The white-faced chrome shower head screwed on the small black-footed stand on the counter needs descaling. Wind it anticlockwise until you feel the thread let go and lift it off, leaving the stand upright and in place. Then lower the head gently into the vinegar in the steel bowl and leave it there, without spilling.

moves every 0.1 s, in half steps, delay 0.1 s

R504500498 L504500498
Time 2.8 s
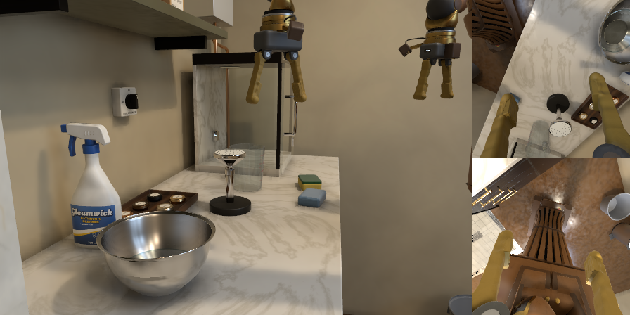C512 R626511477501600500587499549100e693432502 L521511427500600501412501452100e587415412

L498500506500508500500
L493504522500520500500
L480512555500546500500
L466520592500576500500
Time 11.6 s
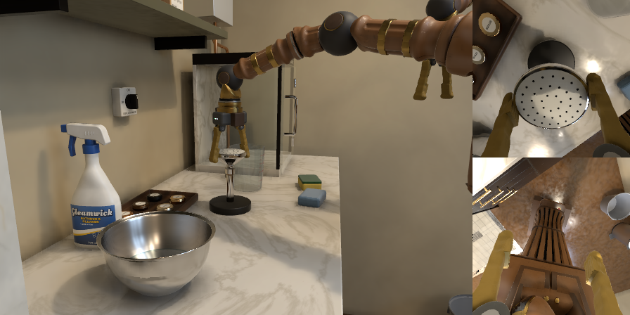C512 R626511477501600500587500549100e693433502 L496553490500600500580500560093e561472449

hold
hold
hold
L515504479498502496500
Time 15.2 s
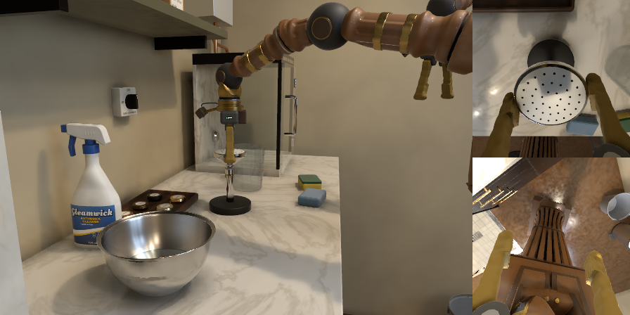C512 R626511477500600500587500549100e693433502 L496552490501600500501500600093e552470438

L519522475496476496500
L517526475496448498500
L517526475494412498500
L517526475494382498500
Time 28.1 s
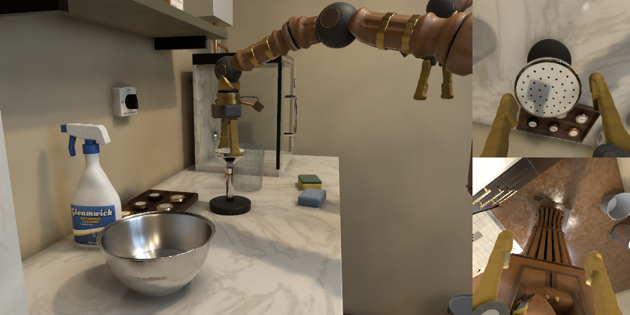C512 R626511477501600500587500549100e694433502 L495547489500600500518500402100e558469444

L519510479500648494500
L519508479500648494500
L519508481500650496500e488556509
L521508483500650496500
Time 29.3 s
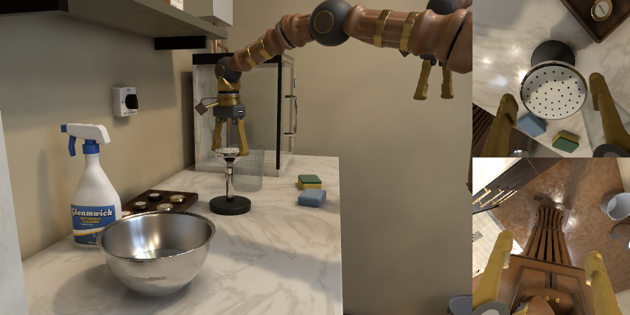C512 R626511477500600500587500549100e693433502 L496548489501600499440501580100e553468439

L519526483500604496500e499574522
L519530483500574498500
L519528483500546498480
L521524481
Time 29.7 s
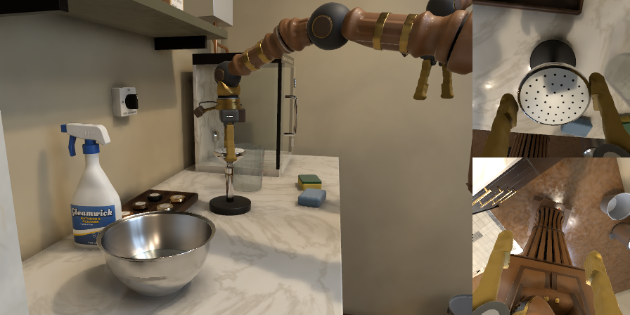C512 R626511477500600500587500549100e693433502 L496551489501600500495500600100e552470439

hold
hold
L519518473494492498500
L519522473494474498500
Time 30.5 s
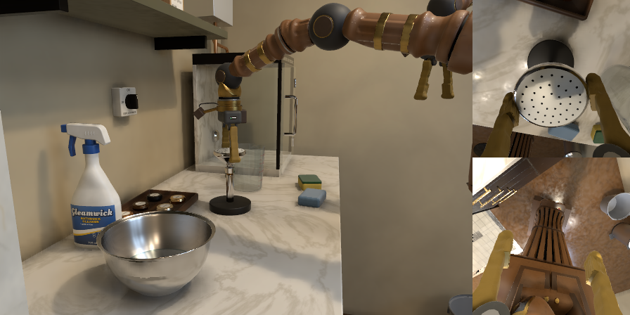C512 R626511477500600500587500549100e693433502 L496551490501600501466499594093e553471439

L519526473492358496500
L519526473492356496500
L519526473492356496500
L519526473494356496500
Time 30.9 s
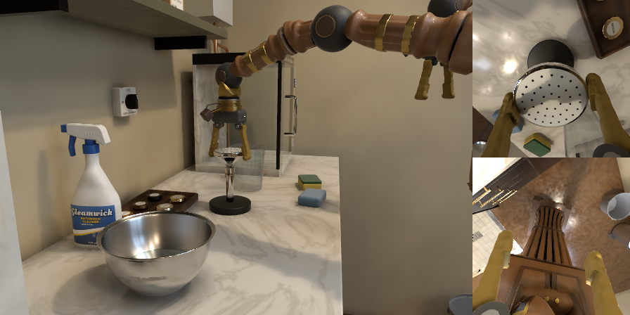C512 R627511476500600500587500549100e693433502 L496551490500600501408500539093e554471441

L521526473494356496500
L519528473494354496500
L519528473494354494500
L519528471494354494500
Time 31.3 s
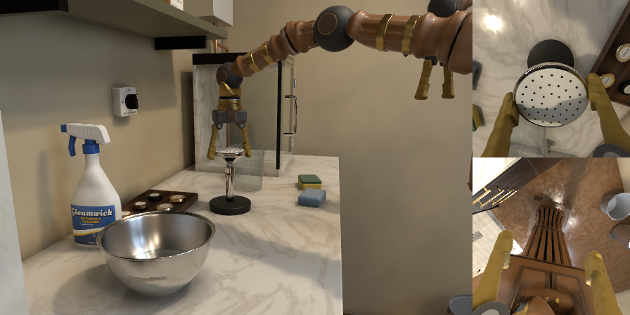C512 R627511477500600500587500549100e693433502 L496551490499600501409500457093e556471443

L519528471496356494500
L519528471496356494500
L519526471496354494500
L519526471496354494500
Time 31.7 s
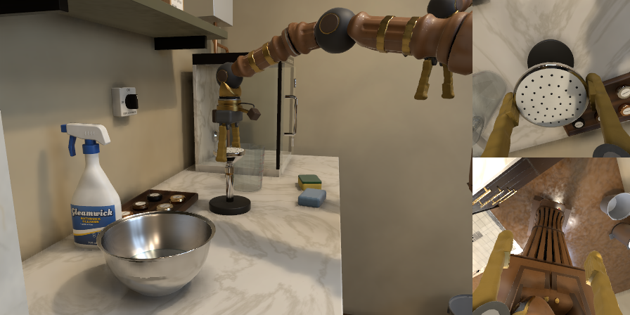C512 R627511477500600500587500549100e693433502 L496551490499600500471499404093e557472445

L519526469496354494500
L519526469498354496500
L519526469498354496500
L519526469496354496500
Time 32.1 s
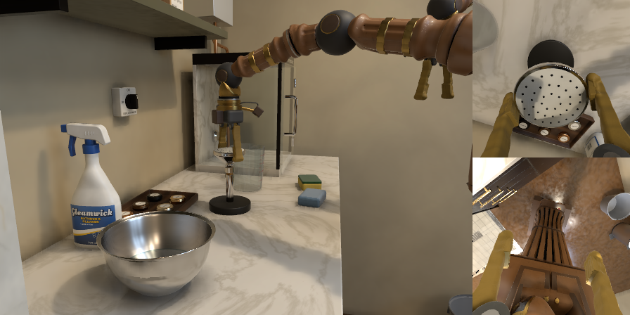C512 R626511477500600500587500549100e693433502 L496551490500600499552500415093e558473446

L517528471496354496500
L517528471496354496500
L519526469496354498500
L519526469496356498500
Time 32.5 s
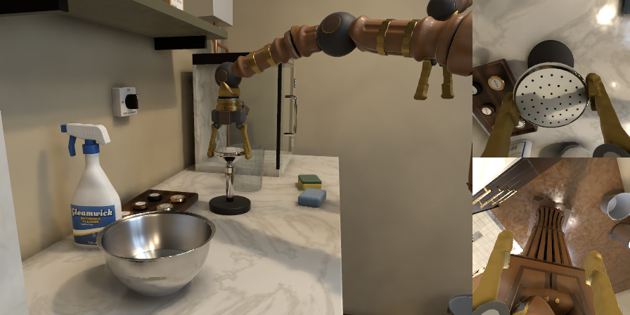C512 R626511477500600500587500549100e693433502 L496551490501600500598499483093e559473447

L517524469494368498500
L517522471494394496500
L515518471494428496500
L515518471496460496500
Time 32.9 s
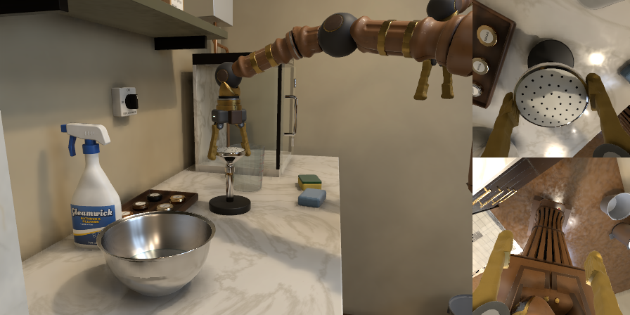C512 R626511477500600500587500549100e693433502 L496551490501600500586499551093e560473449

hold
hold
hold
L517508475500498498500
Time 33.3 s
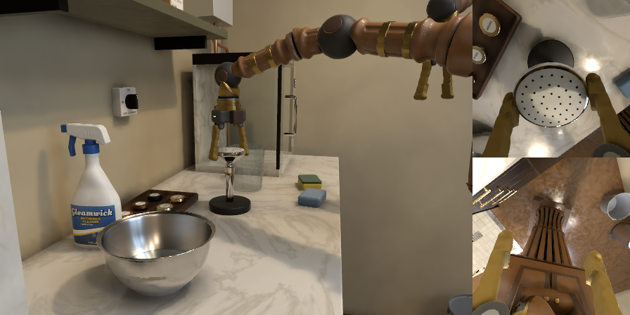C512 R626511477500600500587500549100e693433502 L496551490501600499580499559093e560474449

hold
hold
hold
L517506475
hold
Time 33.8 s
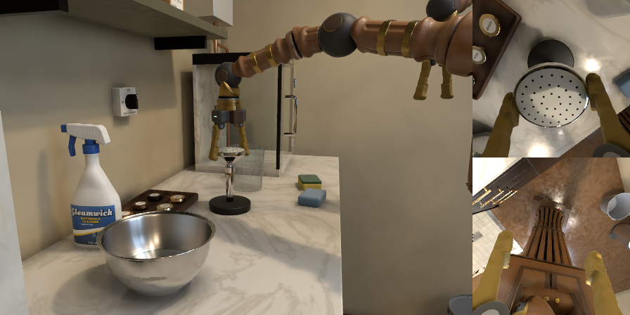C512 R626511477500600500587500549100e693433502 L496551490501600500581499559093e561473449

hold
hold
hold
L517506477498496498514
hold
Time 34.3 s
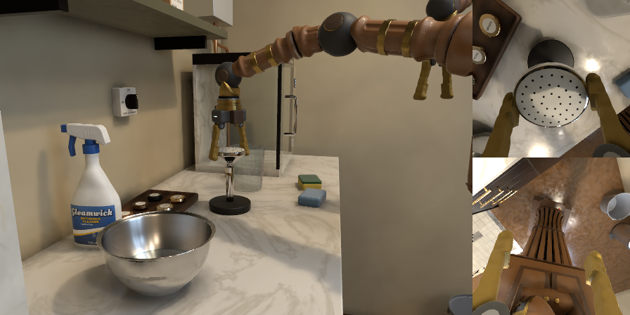C512 R626511477501600500587500549100e693433502 L496551490501600500581499559093e561473449

hold
hold
L517506477498504496500
L517500473498516496500
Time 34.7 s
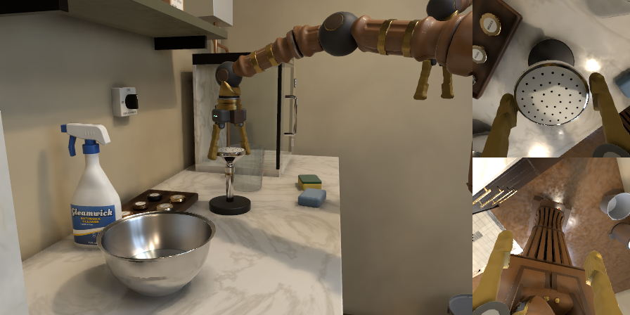C512 R626511477500600500587500549100e693433502 L496551490500600500581500559100e561473449

L517494473498542496500
L519490473498576496500
L519492475498606496500
L517498477500628496500
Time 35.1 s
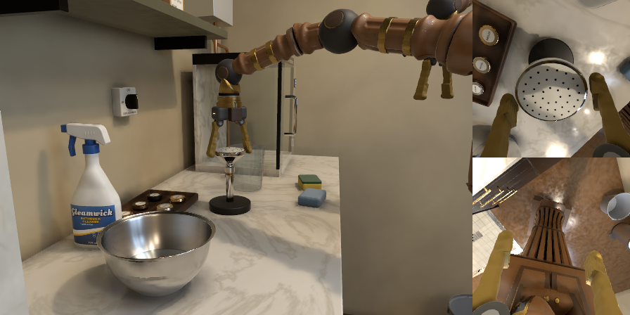C512 R626511477500600500587500549100e693433502 L496549489501600499592500539100e561471449

L517504477500640494500
L517508477500646494500
L517510477500648496500
L519510479500648496500e484556499
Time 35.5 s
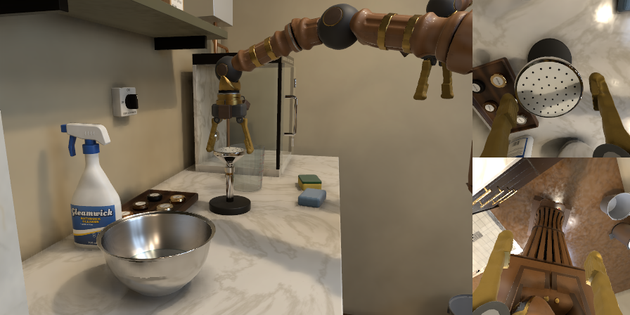C512 R626511477500600500587500549100e693433502 L496547489501600499592499460100e559469446

L519510479500648496500
L519510479500648496500
L519510479500648494500
L519510479500648494500
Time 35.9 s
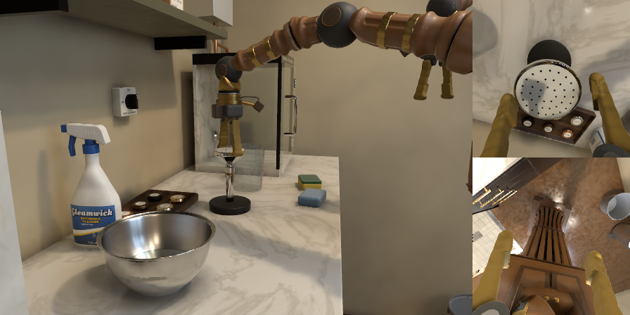C512 R626511477500600500587500549100e693433502 L496547489500600500526500403100e558468445

L519508481500648496500
L519508481500648496500
L519508481500648496500
L519508481500648496500e490560508
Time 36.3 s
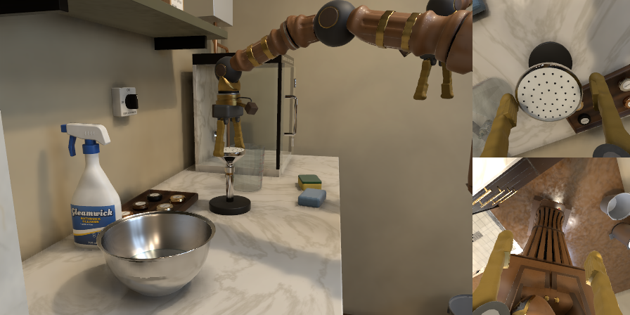C512 R626511477500600500587500549100e693433502 L496548489501600500441500419100e556468443

L519508481500648496500
L521508483500650496500
L519508483500650496500
L517506481500650496500
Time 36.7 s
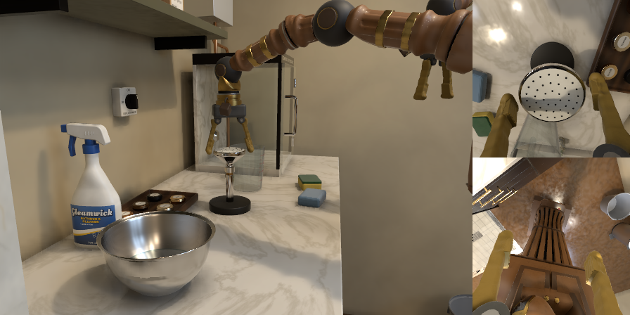C512 R626511477500600500587500549100e693433502 L496548489501600500400501495100e556468442

L517508481500648496500
L519510481500648496500
L521514483500640496500
L521522483500626496500
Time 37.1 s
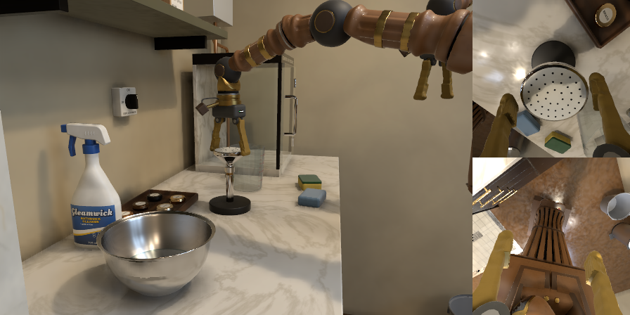C512 R626511477500600500587500549100e693433502 L496548489501600499433501574100e554469440

L521528483500600496500
L521530483500572496500
L519528481498544498480
hold
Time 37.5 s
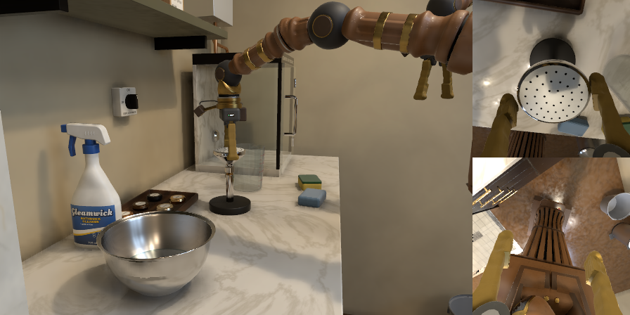C512 R626511477500600500587500549100e693433502 L496550489501600500492500600100e552470438

hold
hold
L523516473496500496500
hold
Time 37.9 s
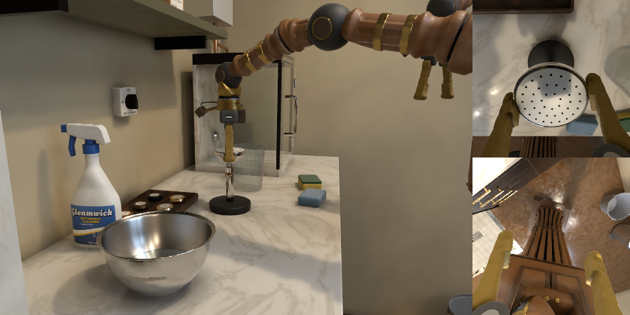C512 R626511477500600500587500549100e693433502 L496551490501600500501500600093e552471438

L521520473496490496500
L521524471496472496500
L521526471494440496500
L519528471494404496500
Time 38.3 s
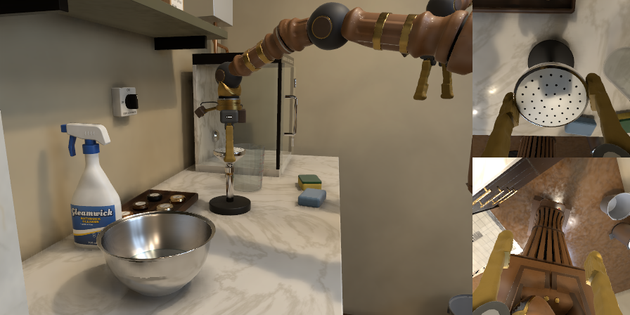C512 R626511477500600500587500549100e693433502 L496551490501600501496499600092e552470438

L519528471494376496500
L519528469494362496500
L519530469494358496500
L519530469492356496500
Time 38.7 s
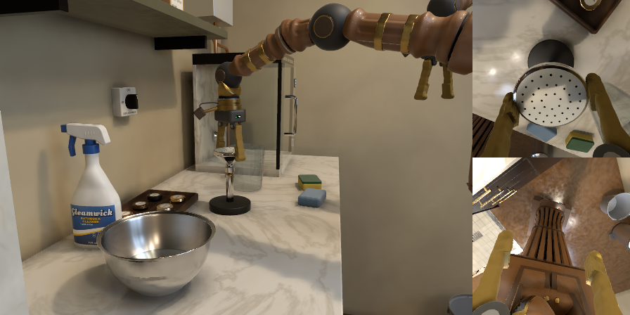C512 R627511477500600500587500549100e693433502 L496551490501600501438500578092e553471440

L519530469492356496500
L519530469492356496500
L519530469494356496500
L519530469494356494500
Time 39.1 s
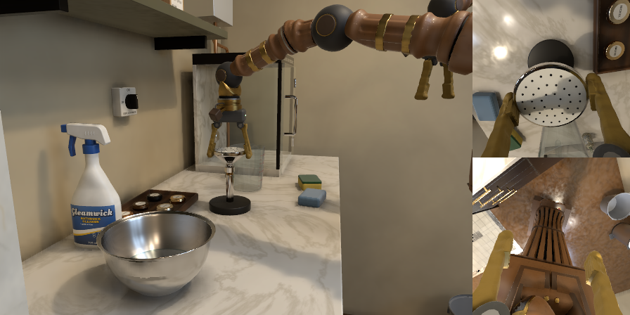C512 R627511477500600500587500549100e693433502 L496551490500600501400500506092e555471442

L519530469494354494500
L521530469494354494500
L521532469494354494500
L521532469496356494500
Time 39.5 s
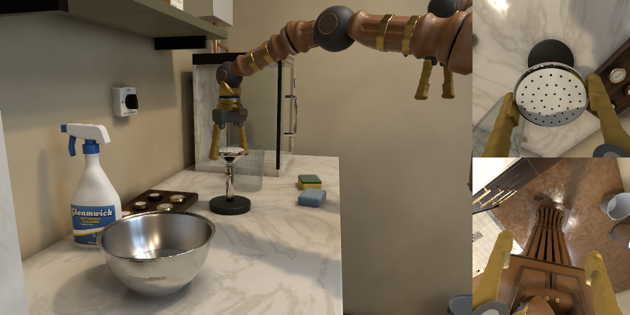C512 R627511477500600500587500549100e693433502 L496551490499600501429500430092e556471443

L521532469496356494500
L519532469496354494500
L519532471496354496500
L519532471494354496500
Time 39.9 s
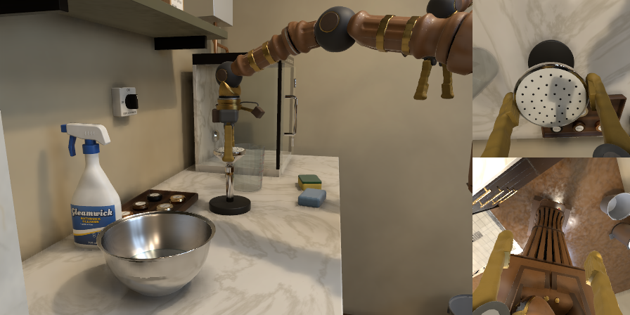C512 R626511477500600500587500549100e693433502 L496551490500600500505500400092e557471445

L519532471494356496500
L519530471494356496500
L517530469494354496500
L517530469494354496500
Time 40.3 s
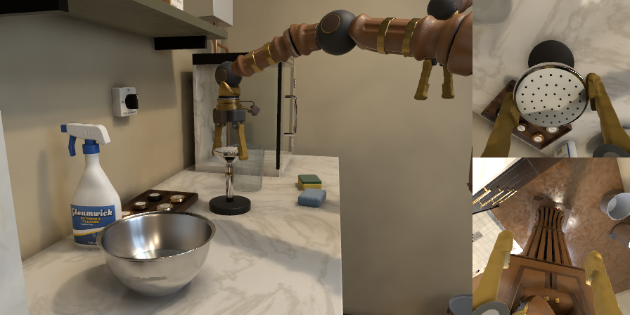C512 R627511477500600500587500549100e693433502 L496551490500600500577500437092e558473446

L517530469494354496500
L517530469494354496500
L517528469494368496500
L517524469494396496500
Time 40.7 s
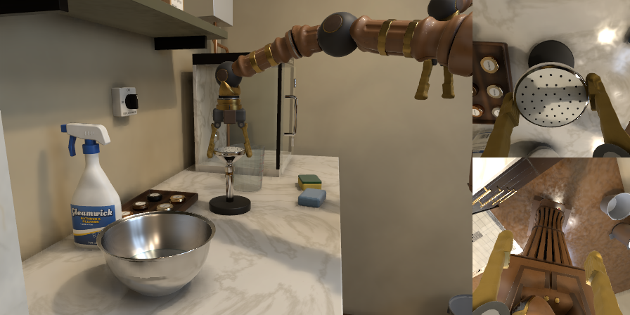C512 R627511476500600500587500549100e693433502 L496551490500600500599500515092e559473448

L517522469496430496500
L517520469496460496500
hold
hold
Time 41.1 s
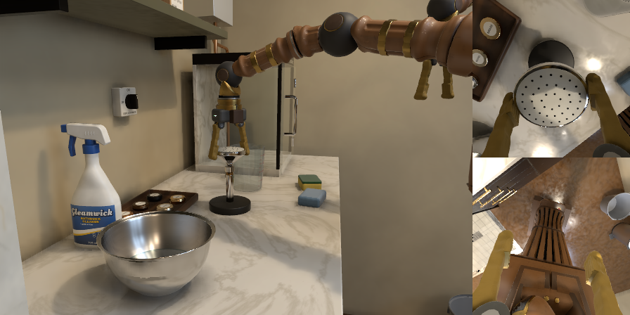C512 R626511477500600500587500549100e693433502 L496551490500600500582500558092e560473449

hold
hold
L515508477500498498500
hold
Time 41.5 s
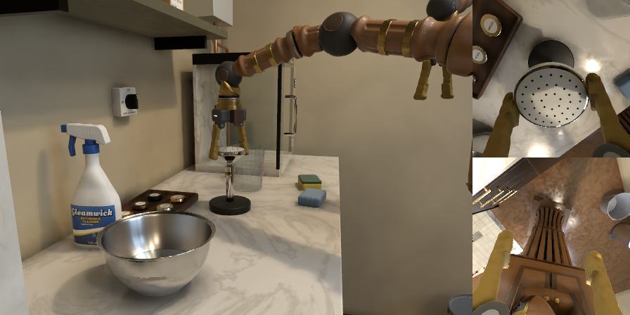C512 R626511477500600500587500549100e693433502 L496551490500600500580500560092e560473449

hold
hold
L517506477
hold
hold
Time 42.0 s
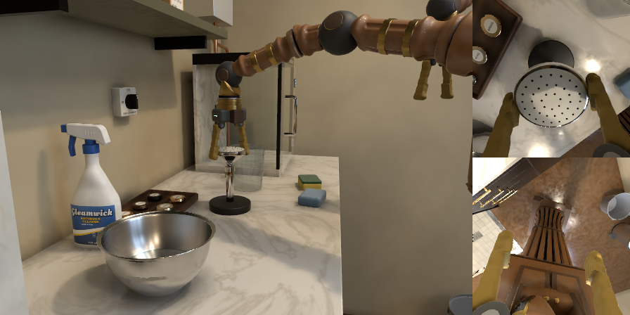C512 R626511477500600500587500549100e693433502 L496551490500600500581500559092e561472449

hold
L515508477498498498514
hold
hold
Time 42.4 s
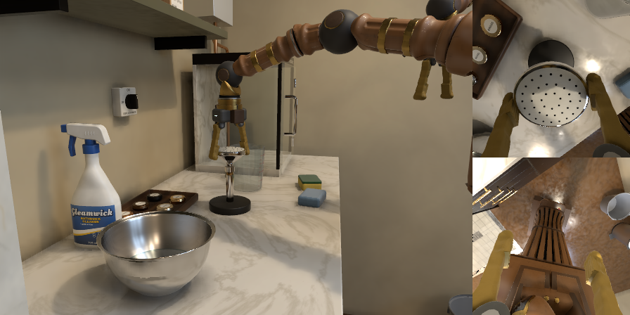C512 R626511477500600500587500549100e693433502 L496551489500600500581500559097e561472449

L517506481
L517506479498498496500
L517502475496508494500
L517496473496528494500
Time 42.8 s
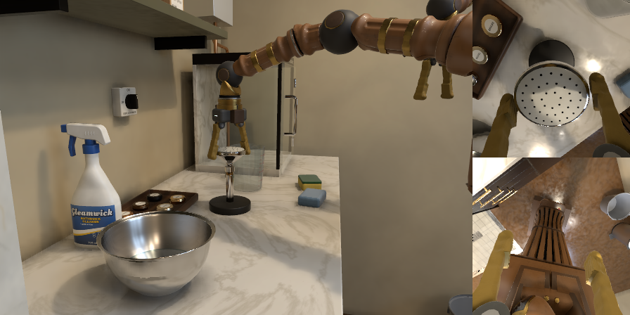C512 R626511477500600500587500549100e693433502 L496550490500600500581500559100e561472449

L517492473498564494500
L517492475500596496500
L517496477500622496500
L517502477500636496500
